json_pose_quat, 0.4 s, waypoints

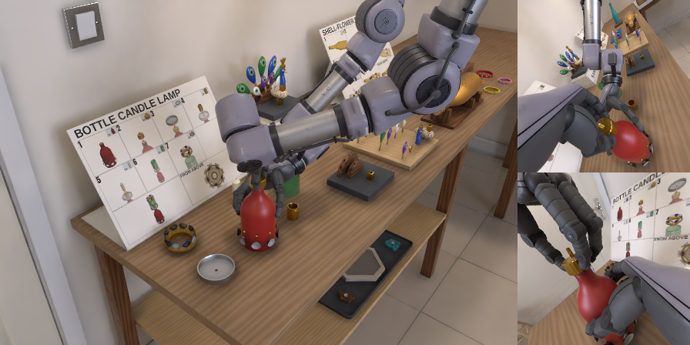R 381 43 90, 23 83 -51, 97 -26 0, 73, tips 15 5 125, 25 93 127, 5 93 125, -15 90 121, -37 90 109. L 383 48 177, 1 0 -100, 29 96 0, 28, tips 16 -25 124, 22 -68 125, 5 -68 125, -11 -40 60, -27 -38 55. Base. Camera 456 899 742, -7 -84 -54, -100 9 -1
{"right": {"position": [0.381, 0.043, 0.090], "rotation": [0.301, -0.688, -0.529, -0.396], "gripper": 0.073, "thumb": [0.015, 0.005, 0.125], "index": [0.025, 0.093, 0.127], "middle": [0.005, 0.093, 0.125], "ring": [-0.015, 0.090, 0.121], "little": [-0.037, 0.090, 0.109]}, "left": {"position": [0.383, 0.048, 0.177], "rotation": [0.004, 0.148, 0.989, -0.001], "gripper": 0.028, "thumb": [0.016, -0.025, 0.124], "index": [0.022, -0.068, 0.125], "middle": [0.005, -0.068, 0.125], "ring": [-0.011, -0.040, 0.060], "little": [-0.027, -0.038, 0.055]}, "base": [0.000, 0.000, 0.000]}

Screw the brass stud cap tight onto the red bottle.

{"right": {"position": [0.382, 0.042, 0.090], "rotation": [0.301, -0.690, -0.528, -0.393], "gripper": 0.059, "thumb": [0.016, 0.035, 0.122], "index": [0.024, 0.080, 0.127], "middle": [0.005, 0.082, 0.125], "ring": [-0.015, 0.086, 0.122]}, "left": {"position": [0.383, 0.047, 0.178], "rotation": [-0.001, 0.413, 0.911, -0.001], "gripper": 0.015, "thumb": [0.016, -0.026, 0.124], "index": [0.022, -0.067, 0.125], "middle": [0.005, -0.067, 0.125], "ring": [-0.011, -0.040, 0.059]}}
